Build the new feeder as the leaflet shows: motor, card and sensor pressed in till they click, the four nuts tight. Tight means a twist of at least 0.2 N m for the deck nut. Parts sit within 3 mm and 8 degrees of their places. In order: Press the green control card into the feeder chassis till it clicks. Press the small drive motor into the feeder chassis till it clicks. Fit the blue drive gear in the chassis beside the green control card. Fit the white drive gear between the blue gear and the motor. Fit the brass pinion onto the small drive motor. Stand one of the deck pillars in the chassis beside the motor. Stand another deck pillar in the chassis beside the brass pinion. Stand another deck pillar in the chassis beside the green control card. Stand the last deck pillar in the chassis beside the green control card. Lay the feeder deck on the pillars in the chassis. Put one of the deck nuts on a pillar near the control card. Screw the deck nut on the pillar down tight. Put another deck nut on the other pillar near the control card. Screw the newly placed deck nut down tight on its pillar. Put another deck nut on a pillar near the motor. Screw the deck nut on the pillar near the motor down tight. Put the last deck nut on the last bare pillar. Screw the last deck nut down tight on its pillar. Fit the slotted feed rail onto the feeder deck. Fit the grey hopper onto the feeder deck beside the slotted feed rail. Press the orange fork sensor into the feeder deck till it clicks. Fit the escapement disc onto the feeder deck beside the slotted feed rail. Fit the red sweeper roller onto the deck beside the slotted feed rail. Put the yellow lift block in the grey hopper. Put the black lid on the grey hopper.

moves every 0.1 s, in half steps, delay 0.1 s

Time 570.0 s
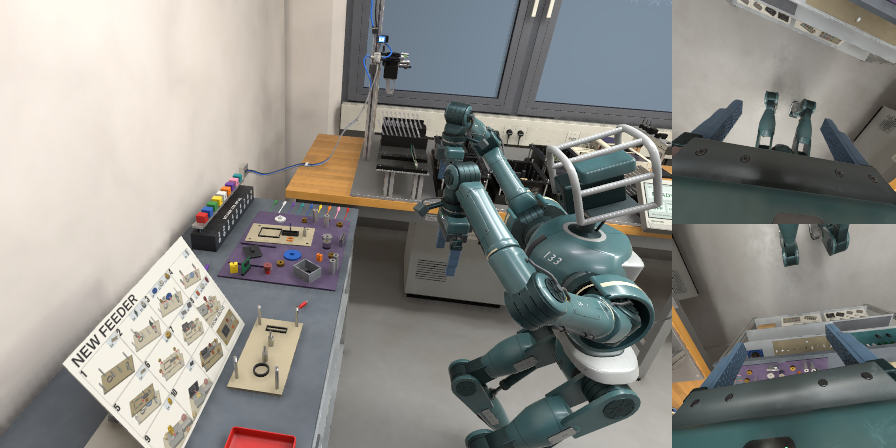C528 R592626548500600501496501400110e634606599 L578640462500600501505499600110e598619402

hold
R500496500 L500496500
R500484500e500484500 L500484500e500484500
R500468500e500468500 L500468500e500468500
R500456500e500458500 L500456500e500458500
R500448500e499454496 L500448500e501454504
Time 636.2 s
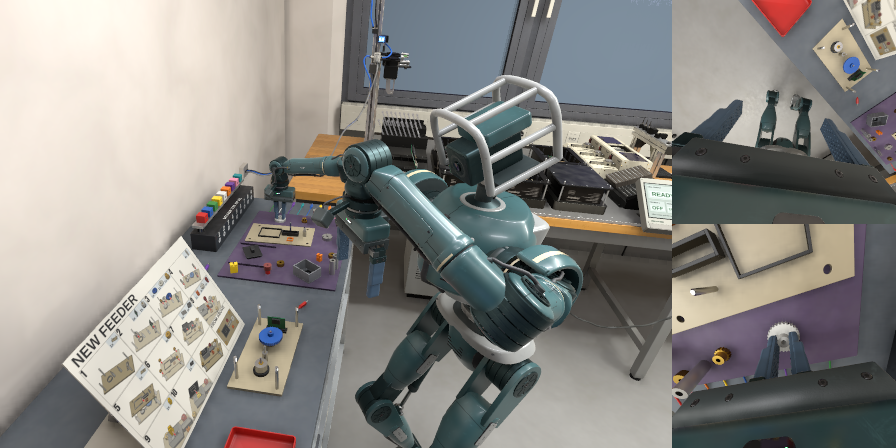C528 R458700620501600500401501516015e522630585 L520612406500600501461499592110e565591361

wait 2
R502484500
R502462498
R501436494
R499424484
R501440455
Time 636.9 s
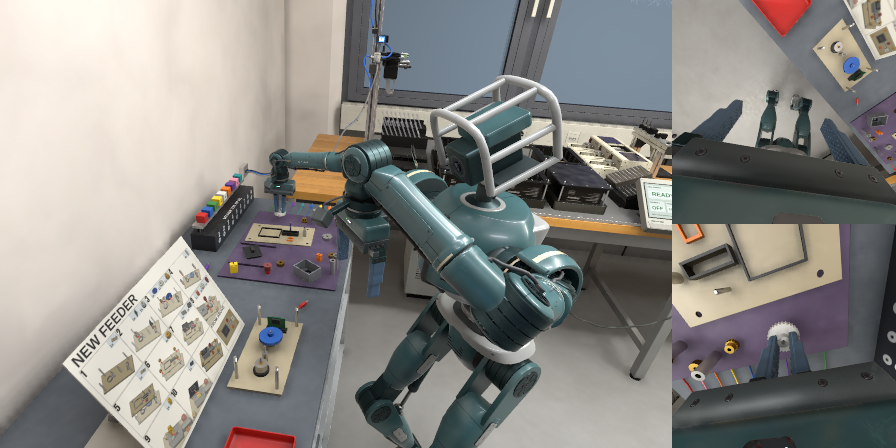C528 R458691619501600500401501516015e524628586 L520612406500600501461499592110e565591361

R504464424
R504482407
R503490400
R502494398
R504496395
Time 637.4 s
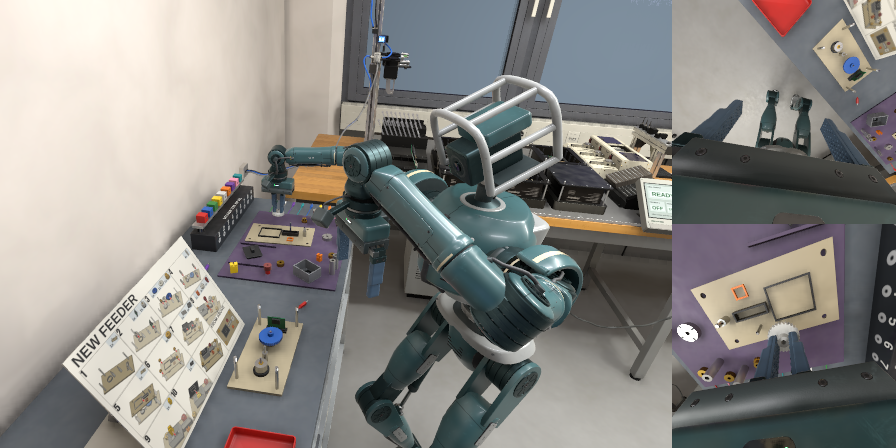C528 R458683598501600501401501516015e533623591 L520612406500600501461499592110e565591361

R504496397
R503496400
R503496400
R502496398
R500496398
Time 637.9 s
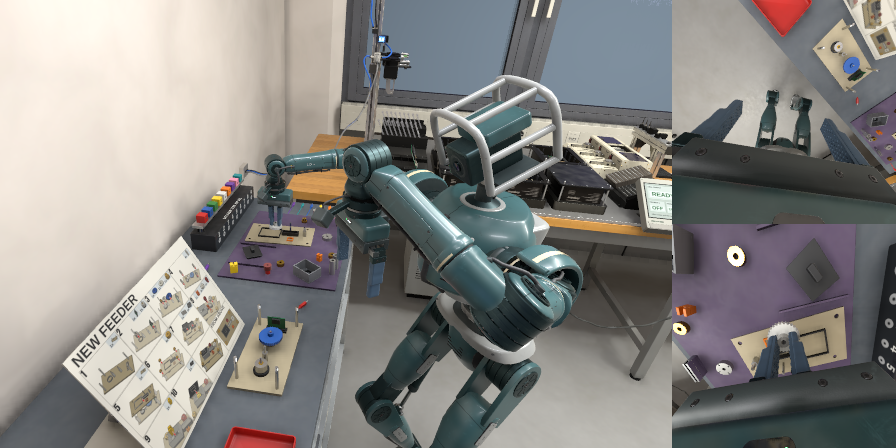C528 R459681570501600501401501516015e532623590 L520612406500600501461499592110e565591361

R500496398
R502494398
R504494397
R503496400
R503496400e451514469
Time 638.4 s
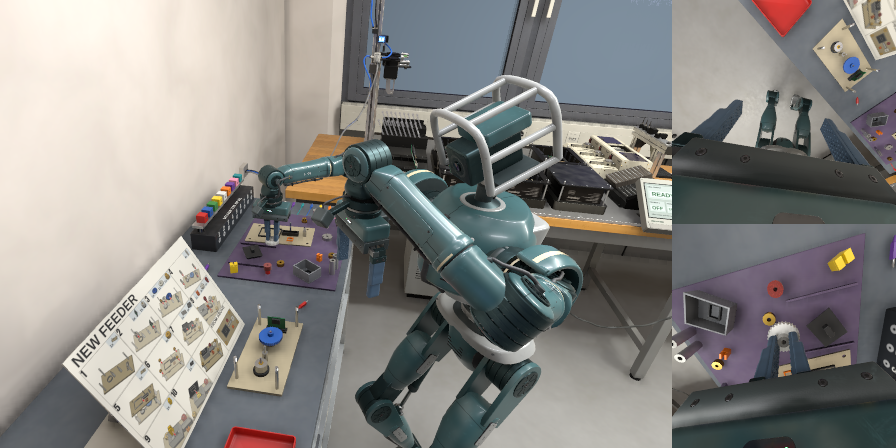C528 R460680543501600500401501516015e523627586 L520612406500600501461499592110e565591361

R505496399
R507494399
R509496400
R509496398
R509498398
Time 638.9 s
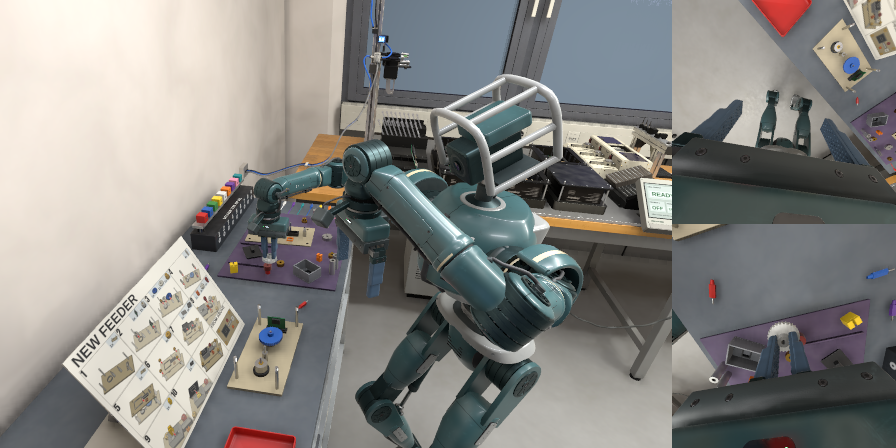C528 R462679516501600500401501516015e510632575 L520612406500600501461499592110e565591361

R509498398e449510437
R509500400e452506434
R509500400
R511500400
R513498400
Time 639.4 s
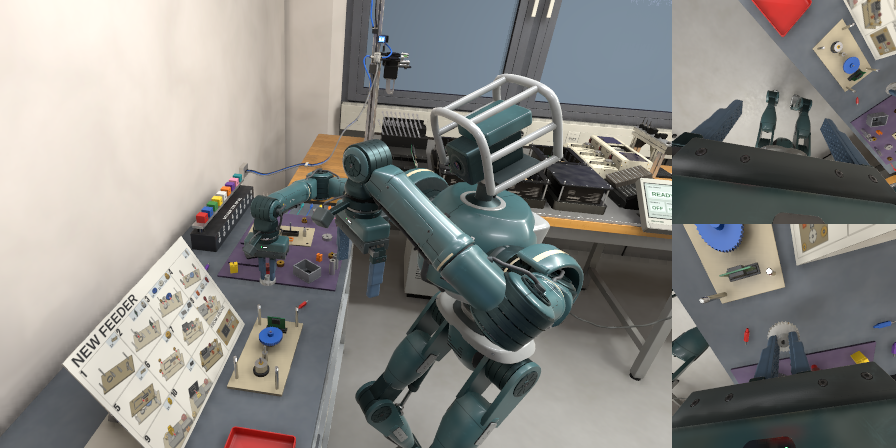C528 R464678488502600501401502516015e496635558 L520612406500600501461499592110e565591361

R513498398
R513500400
R513500400
R513500398
R513504400
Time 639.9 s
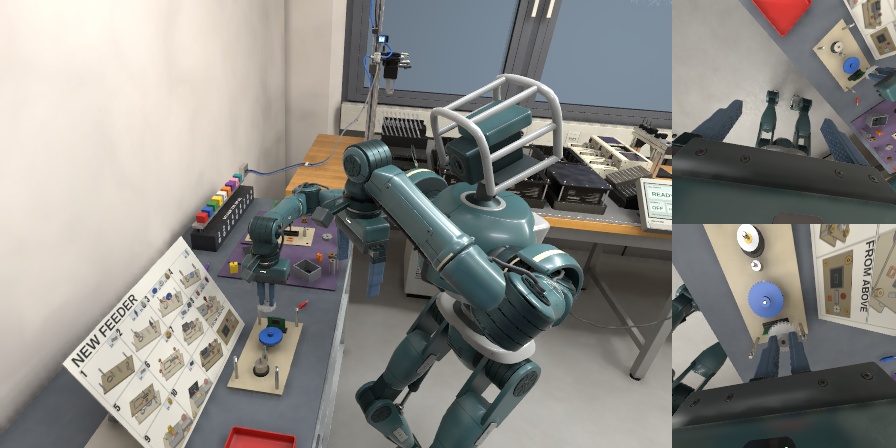C528 R467678463502600501401502516015e488637535 L520612406500600501461499592110e565591361

R510510406498498500500
R504522424
R499532443
R497530466
R498522480
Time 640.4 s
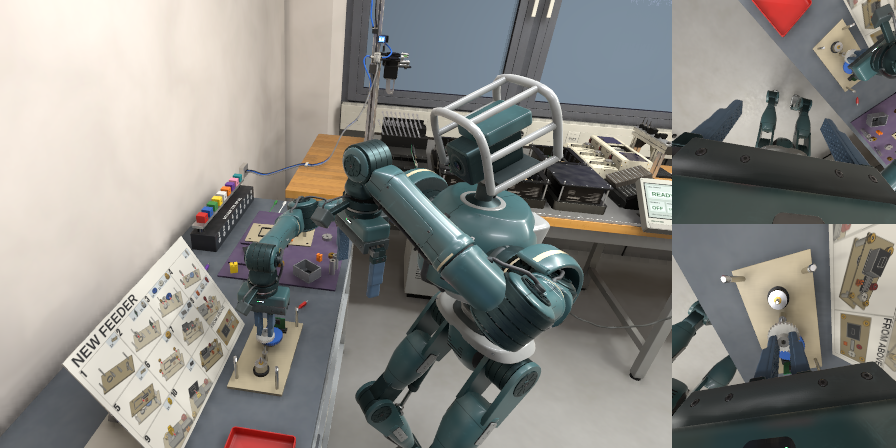C528 R469683440502600500401502515015e487638514 L520612406500600501461499592110e565591361

R498512492
hold
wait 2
R500502500
R500506500
R500510500
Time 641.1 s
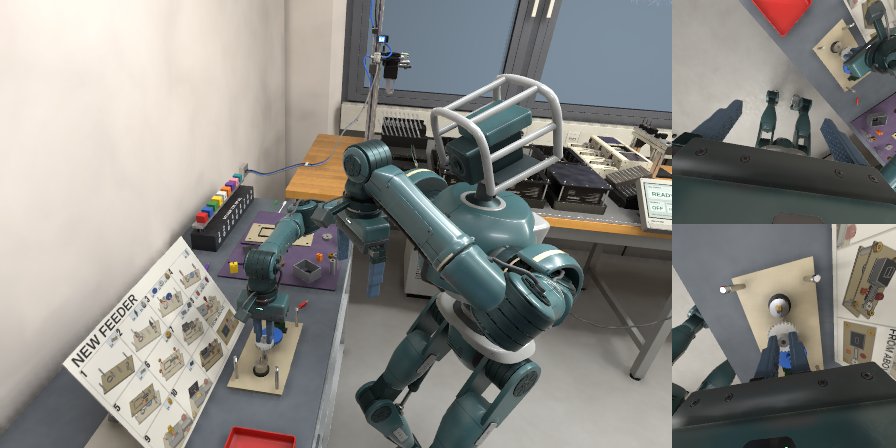C528 R469686438502600500401502515015e487640511 L520612406500600501461499592110e565591361

R500512500
R498510500
R498508500
R500508502
R500500500
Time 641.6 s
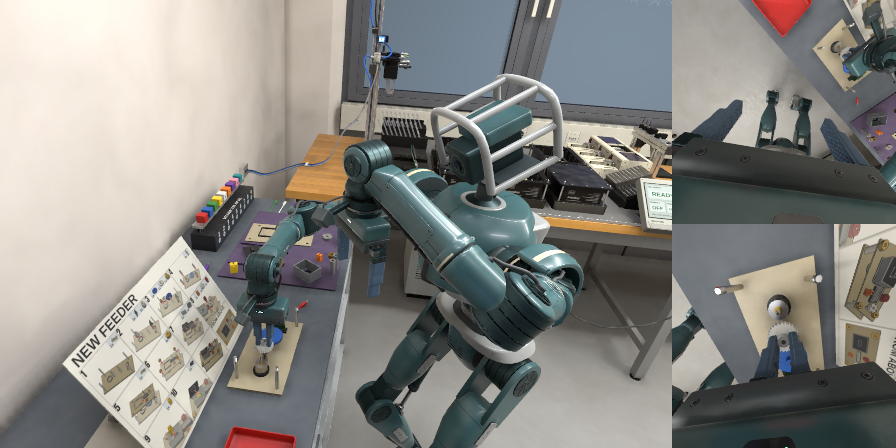C528 R468688438501600500401501515015e487641511 L520612406500600501461499592110e565591361

hold
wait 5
R500500502
R501500504
hold
R502500502
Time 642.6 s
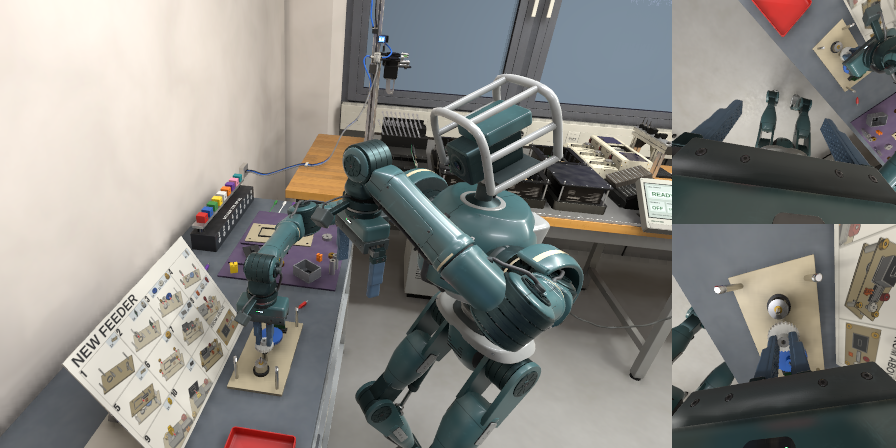C528 R468688439501600500401502515015e487641512 L520612406500600501461499592110e565591361

R502502502
R500506502
R500508500
R500510500
R500510500
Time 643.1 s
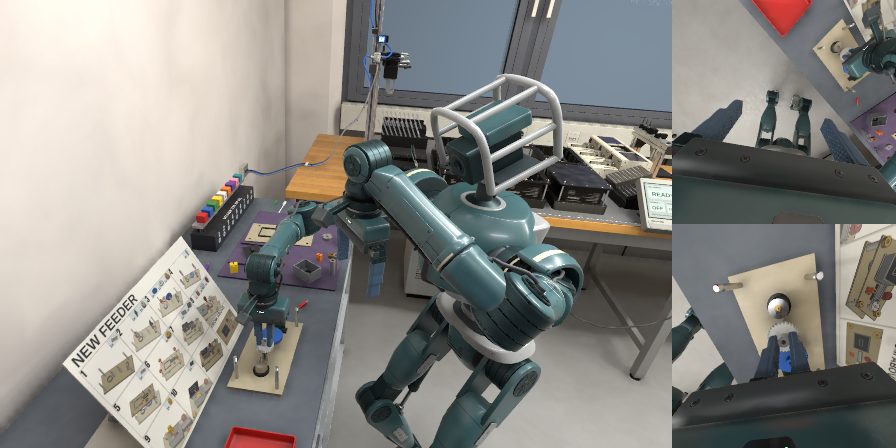C528 R469689439501600499401501515015e487641512 L520612406500600501461499592110e565591361

R500508500
R500508502
R500508502
R500508502
R500510502
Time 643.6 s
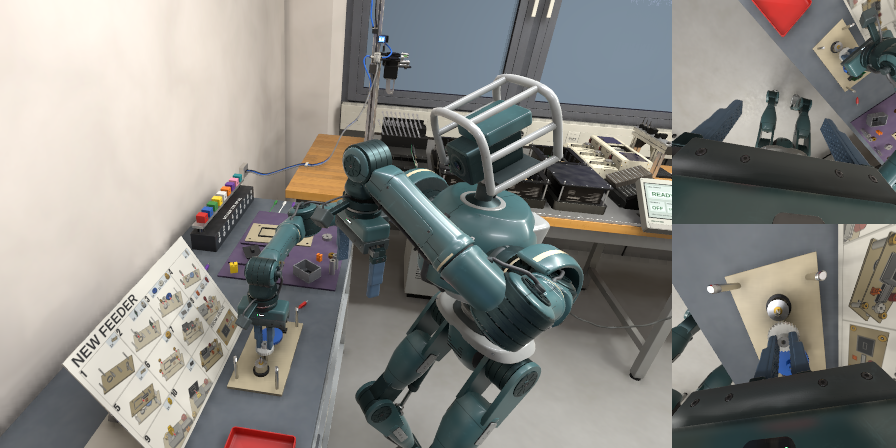C528 R469691439501600499401501515015e488642512 L520612406500600501461499592110e565591361

R500510502
R500508502502500500500
R500508502
R502508502
R502506502
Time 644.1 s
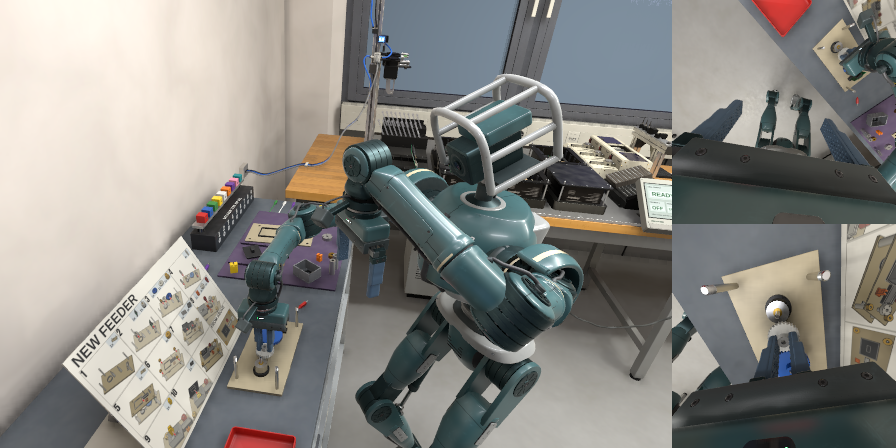C528 R469693439502600500401502515015e488643512 L520612406500600501461499592110e565591361

R500500502
hold
hold
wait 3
R500500502500500500514
R500500502500500500513
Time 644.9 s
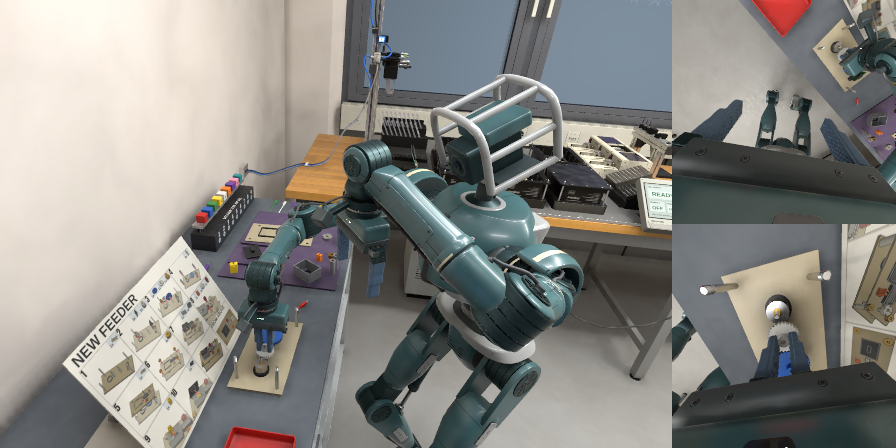C528 R469693439501600500401501515016e488643512 L520612406500600501461499592110e565591361

hold
hold
R500494500
R500482500
R500466500
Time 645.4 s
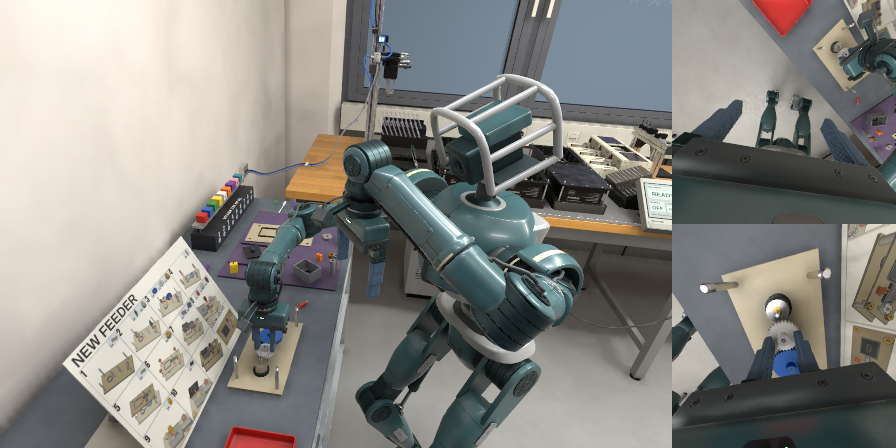C528 R469692439502600500401502515028e488643512 L520612406500600501461499592110e565591361

R498446502
R498444521500502500500
R494456554500506500500
R494476583502506498500
R492490597500506500500
